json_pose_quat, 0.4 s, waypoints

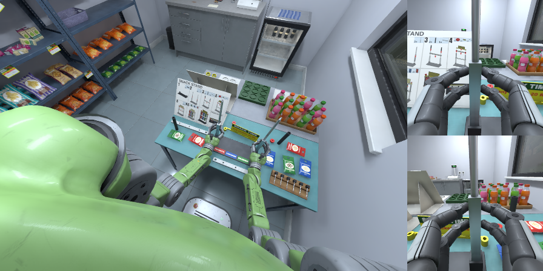R 601 -147 160, 100 -1 0, -1 -100 0, 16, tips 19 -16 146, 18 16 147, -18 16 146, -18 -16 146. L 605 144 161, 100 -1 0, -1 -100 -1, 16, tips 19 16 146, 18 -16 146, -18 -16 146, -18 16 146. Base. Camera 94 27 916, 47 21 -86, 40 -92 0
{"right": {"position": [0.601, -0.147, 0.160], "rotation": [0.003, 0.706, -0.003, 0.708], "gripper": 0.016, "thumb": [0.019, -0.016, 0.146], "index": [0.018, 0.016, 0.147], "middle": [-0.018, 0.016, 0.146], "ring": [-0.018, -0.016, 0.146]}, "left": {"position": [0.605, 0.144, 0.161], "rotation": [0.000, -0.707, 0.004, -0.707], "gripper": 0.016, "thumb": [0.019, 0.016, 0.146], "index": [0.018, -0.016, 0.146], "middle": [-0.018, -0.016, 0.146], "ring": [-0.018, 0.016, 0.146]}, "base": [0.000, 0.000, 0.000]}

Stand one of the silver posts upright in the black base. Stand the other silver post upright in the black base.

{"right": {"position": [0.601, -0.148, 0.160], "gripper": 0.041, "thumb": [0.019, -0.031, 0.146], "index": [0.018, 0.030, 0.146], "middle": [-0.018, 0.030, 0.146], "ring": [-0.018, -0.031, 0.145]}, "left": {"rotation": [0.001, -0.706, 0.004, -0.708], "gripper": 0.039, "thumb": [0.019, 0.029, 0.146], "index": [0.018, -0.030, 0.147], "middle": [-0.018, -0.030, 0.146], "ring": [-0.018, 0.031, 0.146]}}
